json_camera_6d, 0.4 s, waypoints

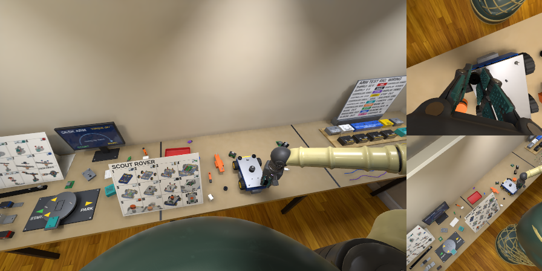R 339 246 868, 1 67 74, -88 -34 32, 21. Base. Camera 1672, 0 -68 -74
{"arm": {"position": [0.339, 0.246, 0.868], "rotation": [-0.466, 0.659, -0.591, -0.885, -0.341, 0.318], "gripper": 0.021}, "base": [0.000, 0.000, 0.000]}

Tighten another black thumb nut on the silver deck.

{"arm": {"position": [0.339, 0.245, 0.868], "rotation": [-0.966, 0.194, -0.171, -0.258, -0.720, 0.644], "gripper": 0.012}, "base": [0.000, 0.000, 0.000]}
